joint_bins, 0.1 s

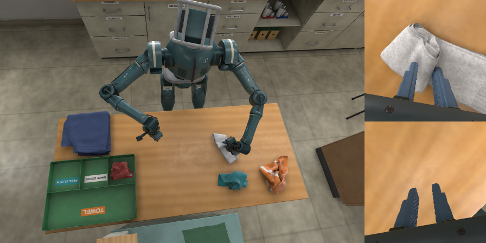R joints 73 55 -72 107 -98 96 -85, 445 -258 162, 0 0 -100, -71 -71 0, 22. L joints 77 30 -98 57 -71 88 -40, 501 212 44, -39 -19 -90, 81 39 -44, 23. Torso joints 416. Base. Camera 828 -223 1323, -37 12 -92, 12 99 8

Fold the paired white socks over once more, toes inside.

128 128 128 128 128 128 128 51 130 128 128 127 126 126 127 56 128 128 128 128
